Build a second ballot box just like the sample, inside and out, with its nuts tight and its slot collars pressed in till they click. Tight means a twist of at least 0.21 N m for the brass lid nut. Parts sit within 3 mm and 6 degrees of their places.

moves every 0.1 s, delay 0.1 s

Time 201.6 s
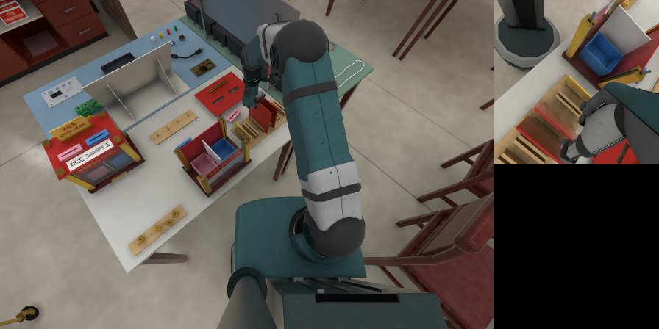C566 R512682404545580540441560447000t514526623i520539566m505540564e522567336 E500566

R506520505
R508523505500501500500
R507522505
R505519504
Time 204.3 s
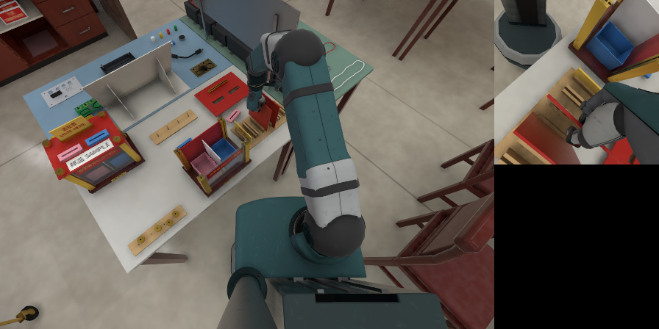C566 R516689407545580540440560447000t515546621i521540567m506542564e523574339 E500566

R500454500
R500449500500500500500
R500446500
R499446500
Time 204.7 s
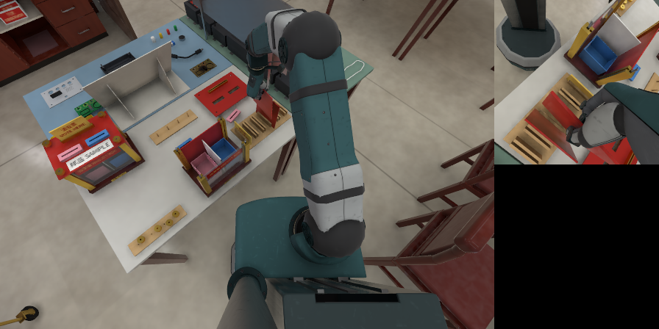C566 R516665407545580540440560447000t516546621i521540567m505541564e526559331 E500566

R496447499
R487451494
R476458489500499500500
R465470483
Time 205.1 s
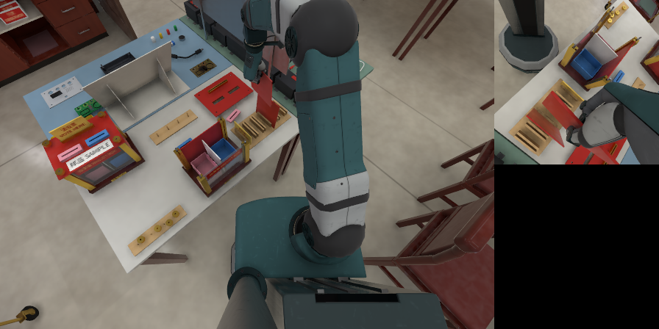C566 R510644404544580541441560447000t516546621i521540567m505541564e525550323 E500566

R458483478499499500500
R455493474499498500500
R455498472
R457500470500499500500
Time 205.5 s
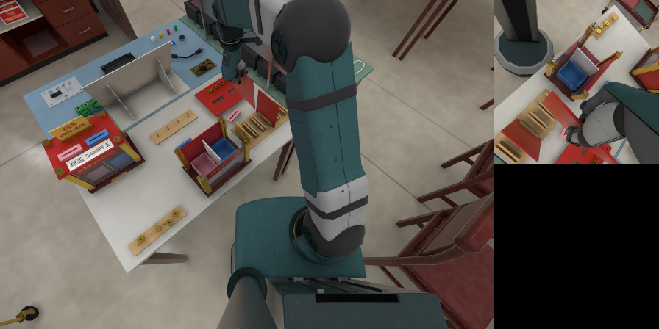C566 R491639393544580541442560445000t516546621i521540567m505541564e518547316 E500566

R458501467500498500500
R460500465500498500500
R461499464500498500500
R463500462500498500500
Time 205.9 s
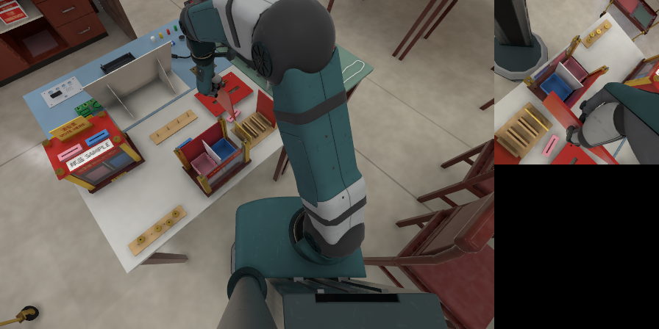C566 R473640378542580543443560444000t516546621i521540567m505541564e511545309 E500566

R464500461500498500500
R466500459
R468500457500498500500
R470500456500498500500
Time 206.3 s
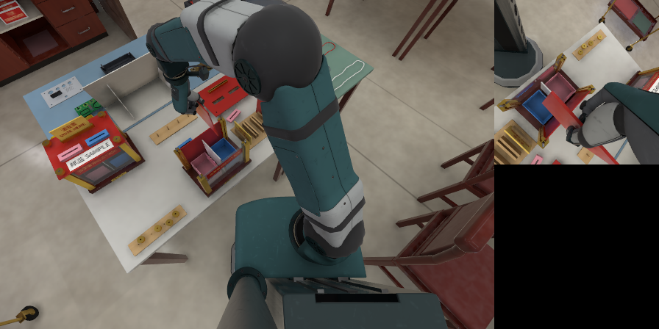C566 R457640360541580544445560442000t516546621i521540567m505541564e506542300 E500566

R472500455500498500500
R475500454
R477501453500498500500
R481505458
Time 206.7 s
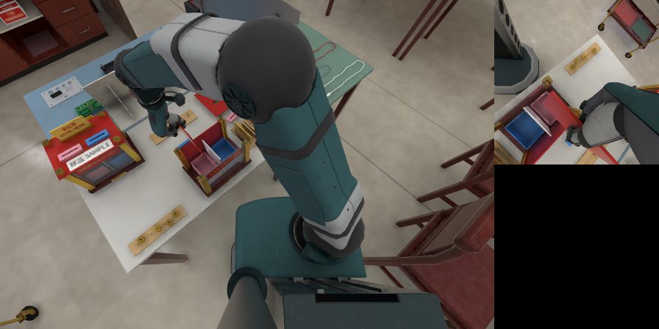C566 R446640340540580545447560441000t516546621i521540567m505541564e503540292 E500566

R486510466500499500500
R493514480
R498515494
R500509500
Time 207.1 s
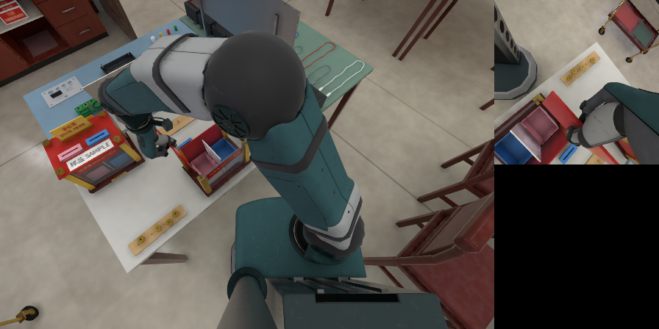C566 R442645330540580545447560440000t516546621i521540567m505541564e500541289 E500566

hold
R501500500
hold
hold
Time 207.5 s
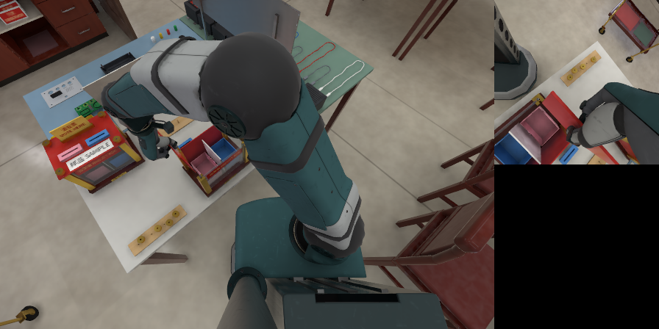C566 R442646330540580545447560440000t516546621i521540567m505541564e500541289 E500566

hold
R502505499499500498500
R504511499498499497500
R502514500
R501514500
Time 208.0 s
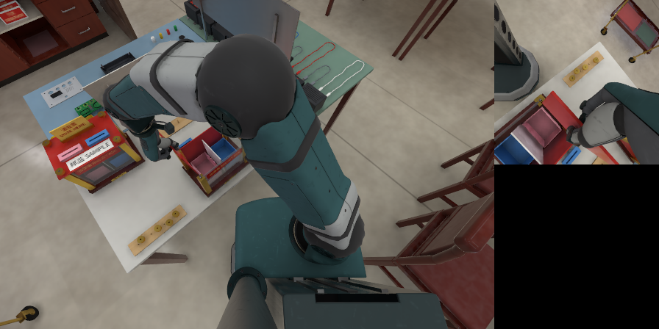C566 R443649330541580544449561439000t516546621i521540567m505541564e499542290 E500566

R501508499
hold
hold
hold
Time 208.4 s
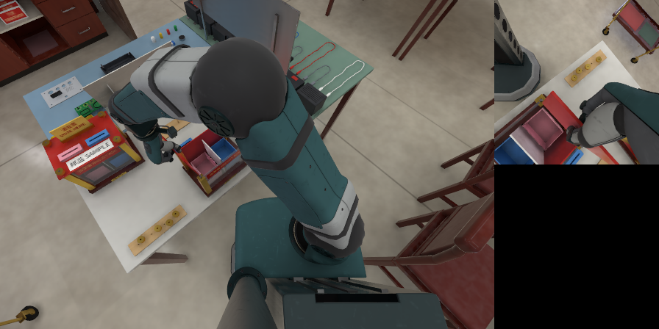C566 R443653330541579544449561439000t516546621i521540567m505541564e497544291 E500566

R500501500
R500503500500501500500
R500504500
R500504501
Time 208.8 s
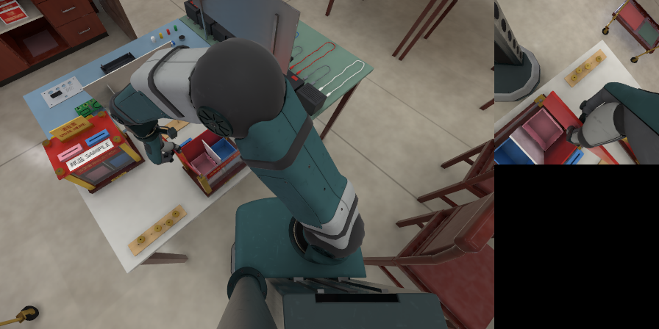C566 R443654330542579544449561439000t516546621i521540567m505541564e497544291 E500566

R500504500
R500504500
hold
hold
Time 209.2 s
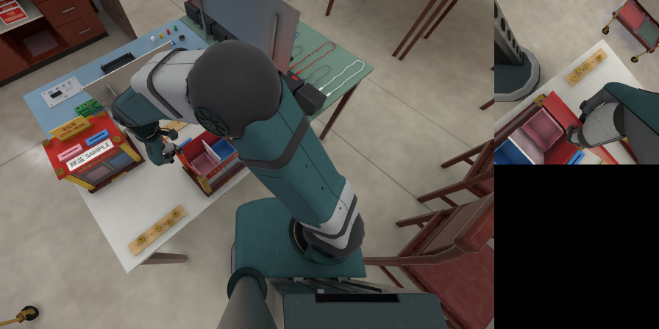C566 R443656330542579544449561439000t516546621i521540567m505541564e496545292 E500566

hold
R505504504
R509508507
R508511507
R505514504
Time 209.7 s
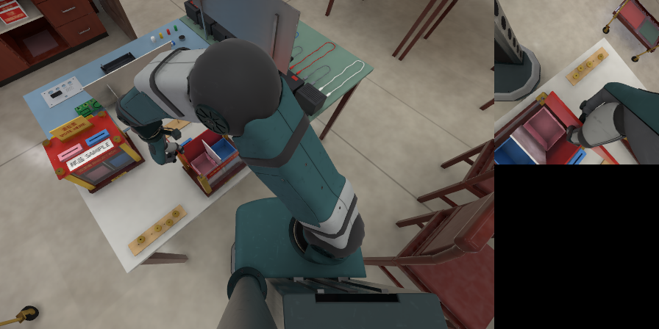C566 R445658332542580544449561439000t516547620i521540567m505541564e496545293 E500566

R503520502
R502526501
R502532501
R501536501
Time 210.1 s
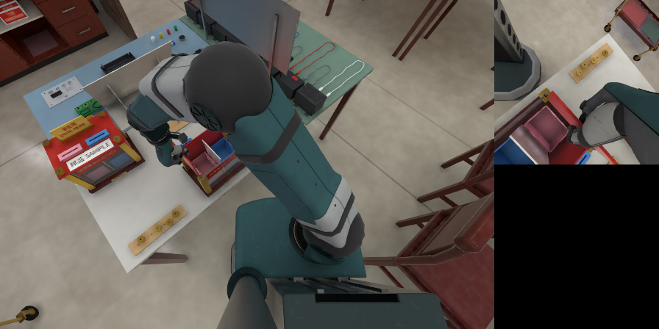C566 R446668333542580544449561439000t516547620i521541567m505541564e492550296 E500566

R501539500
R501540500t500511495i500499500
R501536500
R500530500
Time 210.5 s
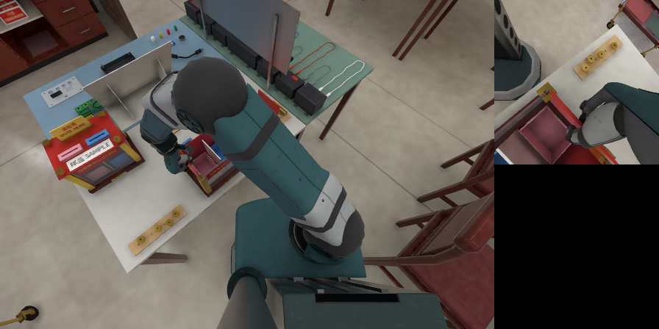C566 R447685333542579544449561439000t516547620i521541567m505541564e485559301 E500566

R500522500
R501514500
R501506500
hold
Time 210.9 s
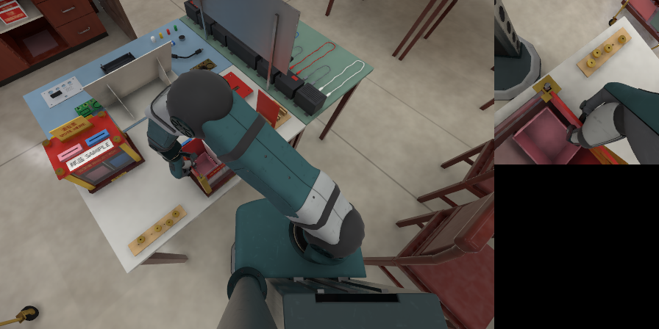C566 R447693333542580544449561439000t517547620i521541566m505541564e482564302 E500566

hold
Rt493485502i499498500m500498500
Rt494487502m500497500
Rt495488502m500496500
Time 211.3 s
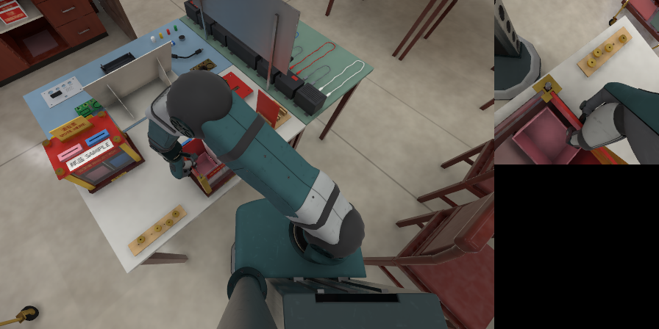C566 R447694333542580544449561439000t512538621i520540567m505540564e482564302 E500566

R500500500t499486502i500499500
Rt501488502i500499500m500500499
Rt502493501m500502499
Rt502499500m500504500
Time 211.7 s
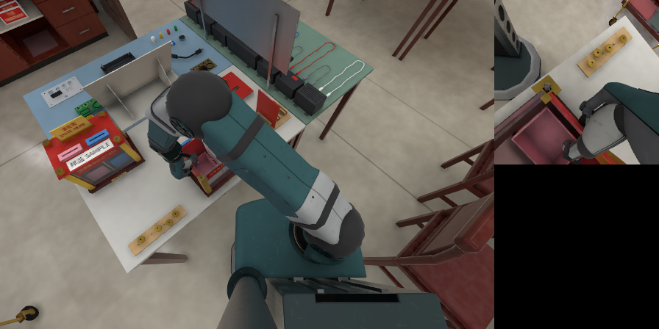C566 R447694333542580544449561439000t512525623i520538567m505539563e482564302 E500566

Ri500499500m500505500
Rm500501501
Ri500499500
Ri500499500
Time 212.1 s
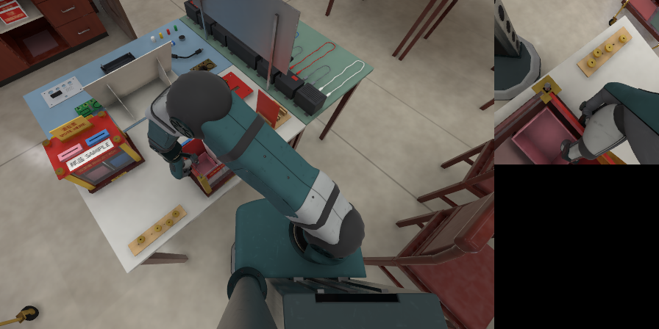C566 R447694333542580544449561439000t513526623i520538567m505541564e482564302 E500566

Ri500498500m500499500
R500499500
R499495499500499500500
R499490498
R499480498500499500500t501501500i499499500
R499471499
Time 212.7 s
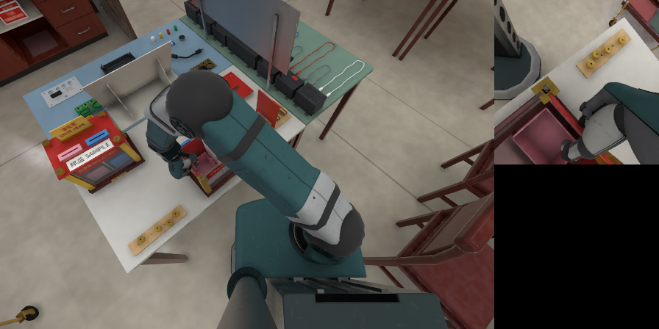C566 R446690332541580544449561439000t513525623i520536567m505541564e484560301 E500566

R500468500
R500470500t501500500
R500478500t501499500
R500485500
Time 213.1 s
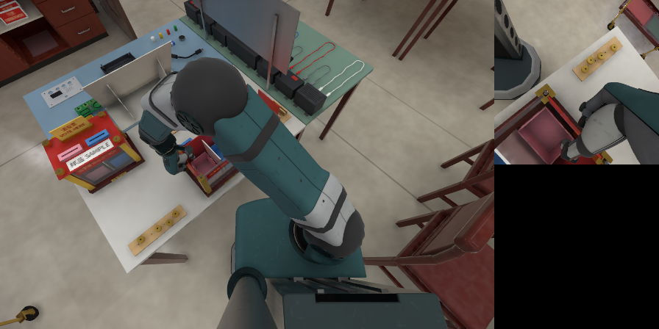C566 R446677332541580545450561438000t514526623i519535567m505541564e488553298 E500566

hold
R500498500
hold
hold
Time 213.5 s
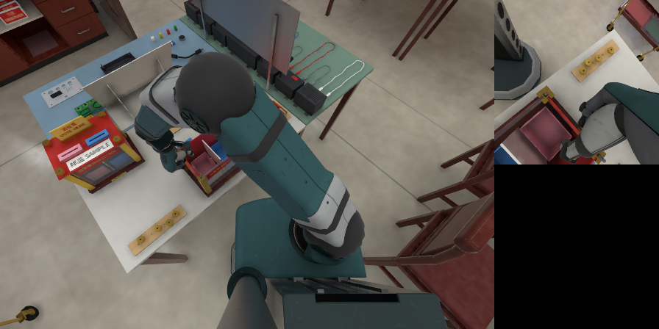C566 R446675332541580545450561438000t515525623i519535567m505541564e489552297 E500566

B501500500
R501500500 B508500497
B520500490
B533499477
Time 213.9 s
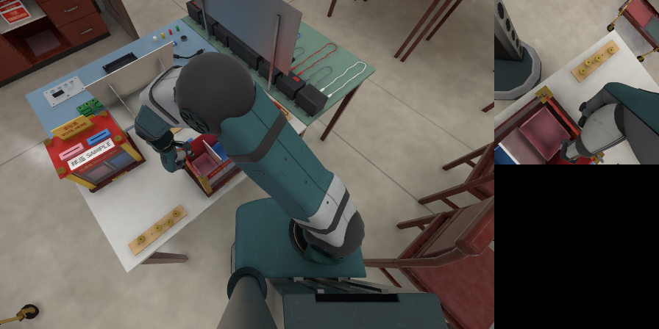C566 R446674333541579545450561439000t515525623i519535567m505541564e489552299 E500566

B545498466
B554497462
R501500502 B559496462
B559496463
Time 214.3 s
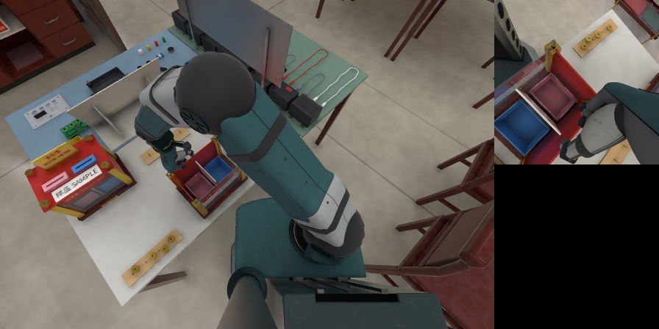C566 R446675332541580545450561438000t515525623i519535567m505541564e490552297 E500566

B557496467
B550496472
B540497479
B527497487
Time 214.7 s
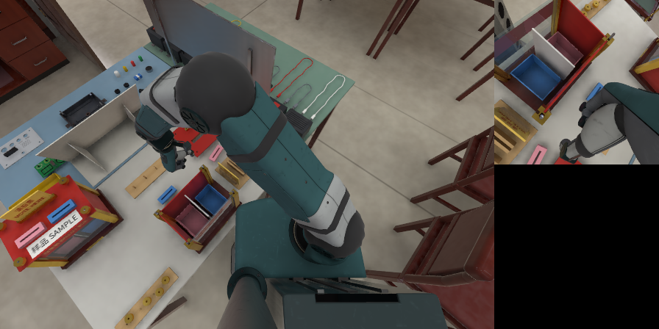C566 R446675332541580544450560438000t515525623i519535567m505541564e489552296 E500566

R499499497 B513497494
hold
R500499497
hold
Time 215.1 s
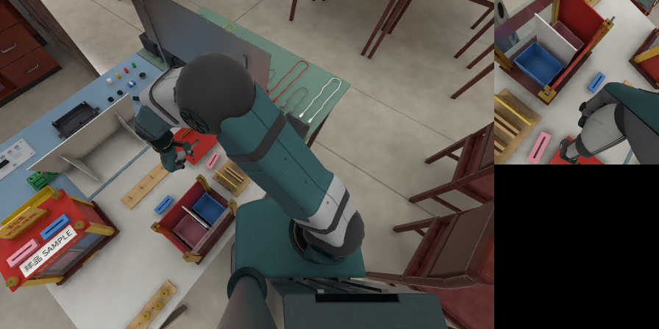C566 R446674333541579545450561438000t515525623i519535567m505541564e489552298 E500566

hold
hold
hold
R508501502 B500500500
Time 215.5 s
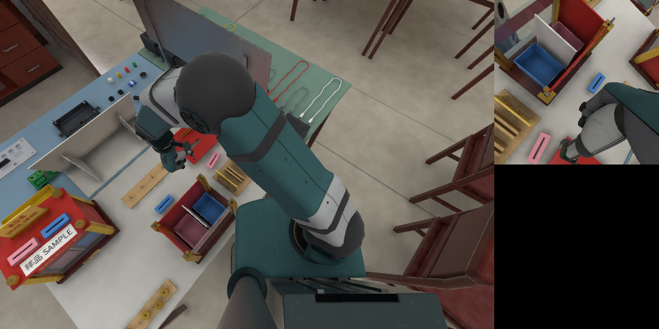C566 R446674332541580545450561438000t515525623i519535567m505541564e489552297 E500566

R518502506
R531503509500499501500
R541504509
R549505508501499501500
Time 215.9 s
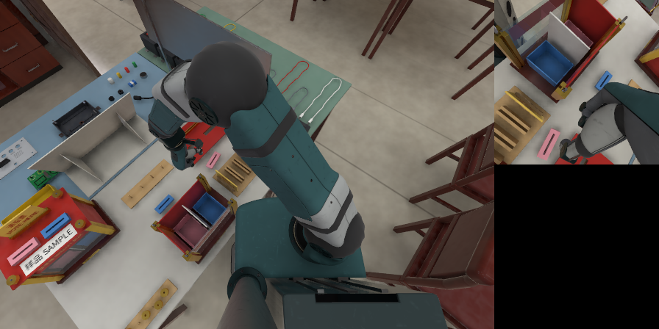C566 R458676336540580545450560438000t515525623i519535567m505541564e495549299 E500566

R552505507
R553505507500499501500
R552505509501499501500
R548504518
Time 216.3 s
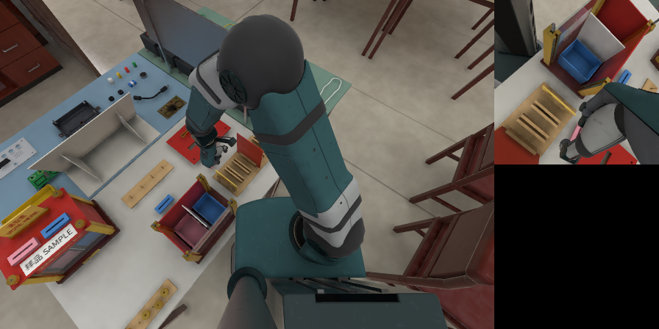C566 R481678340538580547450560438000t515525623i519535567m505541564e506544303 E500566

R543502528
R537501533
R530502532
R519506521
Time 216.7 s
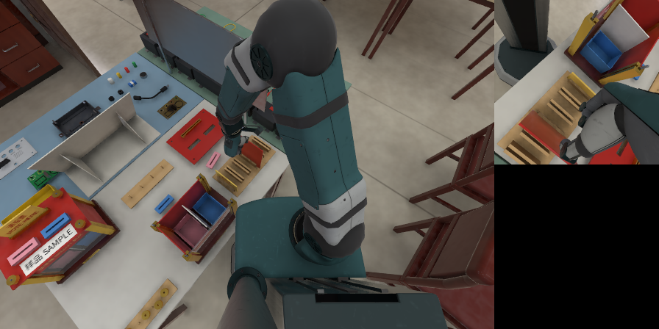C566 R498679352538580547450560438000t515525623i519535567m505541564e514544310 E500566

R509509510
R502507504
R500503501
hold
